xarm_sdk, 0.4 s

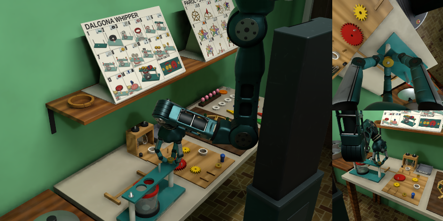R 297 84 942, 0 0 -100, -46 89 0, 25, tips 0 -19 152, 18 10 153, -20 12 152. Base. Camera -525 797 1698, 68 -57 -45, -64 -77 0
arm.set_servo_cartesian([296.6, 83.5, 942.1, 180.0, 0.2, -152.8])
arm.set_gripper_position(144)
arm.move_thumb(0.0, -18.9, 152.4)
arm.move_index(17.7, 10.2, 153.1)
arm.move_middle(-20.0, 11.6, 152.5)
base.move(0.0, 0.0, 0.0)

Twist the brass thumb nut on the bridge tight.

arm.set_servo_cartesian([296.9, 83.3, 941.7, 179.9, 0.1, -152.8])
arm.set_gripper_position(221)
arm.move_thumb(0.0, -25.9, 152.4)
arm.move_index(24.2, 13.5, 152.2)
arm.move_middle(-24.2, 14.3, 152.4)
